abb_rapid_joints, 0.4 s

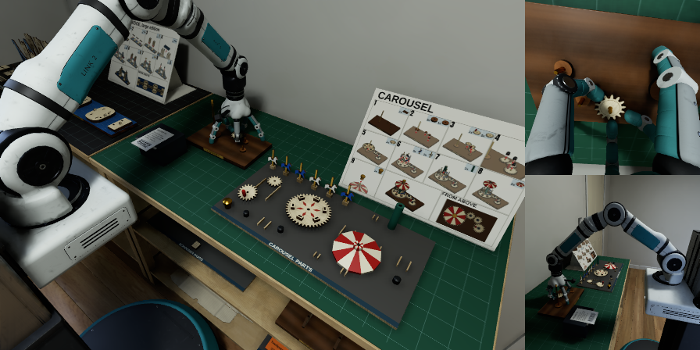R joints -6 49 84 1 46 -38, 673 67 29, 0 1 -100, 73 68 1, 42, tips 0 -32 135, 89 -29 145, 16 21 132, -17 22 133, -90 -29 145. Torso joints 684. Base. Camera -31 -570 644, 61 45 -65, 60 -80 1
MoveAbsJ [-5.9,49.3,84.1,0.9,46.1,-37.9], vmax, fine, tool0;
g_MoveTo 41.6;
Set_thumb [0.0,-32.3,134.5];
Set_index [89.1,-28.8,144.9];
Set_middle [16.0,20.9,132.2];
Set_ring [-16.9,22.0,132.7];
Set_little [-89.9,-28.7,145.1];
Set_torso [683.8];
Set_base [0.0,0.0,0.0];

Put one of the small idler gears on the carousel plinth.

MoveAbsJ [-4.6,44.8,85.9,1.4,49.5,-44.0], vmax, fine, tool0;
g_MoveTo 49.1;
Set_thumb [0.0,-33.4,135.2];
Set_index [97.0,-31.8,140.9];
Set_middle [19.2,25.8,133.1];
Set_ring [-20.5,26.8,134.7];
Set_little [-96.7,-31.6,141.2];
Set_base [0.0,-0.1,0.0];
